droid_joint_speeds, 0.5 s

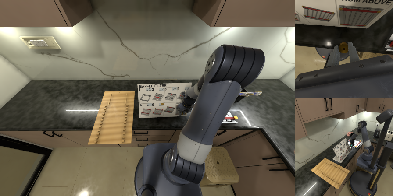R joints 19 35 110 0 35 -42, 396 -112 121, 0 0 -100, 40 -92 0, 24. Torso joints 575. Base. Head 0 52. Camera 17 153 787, 62 0 -78, 0 -100 0

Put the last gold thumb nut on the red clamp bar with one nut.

[0.37, -0.03, -0.36, 0.00, 0.39, -0.82, 1.00, 0.000, 0.000, 0.000, 0.000, 0.00, 0.00]
